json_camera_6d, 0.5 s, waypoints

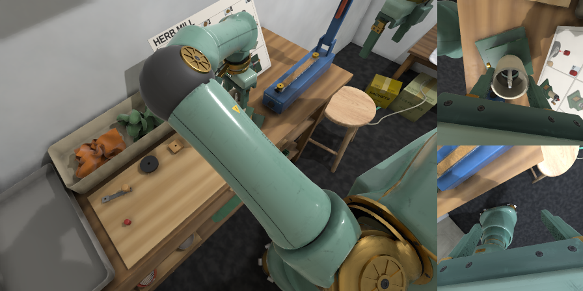R 437 -271 583, 7 50 86, 87 -45 19, 110. L 54 -143 662, 7 50 86, -60 -67 44, 57. Base. Camera 641, -7 -50 -86
{"right": {"position": [0.437, -0.271, 0.583], "rotation": [-0.480, -0.740, 0.471, 0.875, -0.445, 0.191], "gripper": 0.110}, "left": {"position": [0.054, -0.143, 0.662], "rotation": [-0.796, 0.548, -0.258, -0.602, -0.668, 0.438], "gripper": 0.057}, "base": [0.000, 0.000, 0.000]}

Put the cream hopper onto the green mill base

{"right": {"position": [0.437, -0.271, 0.584], "rotation": [-0.480, -0.741, 0.471, 0.875, -0.445, 0.191], "gripper": 0.110}, "left": {"position": [0.055, -0.138, 0.667], "rotation": [-0.795, 0.548, -0.258, -0.602, -0.668, 0.438], "gripper": 0.047}, "base": [0.000, 0.000, 0.000]}
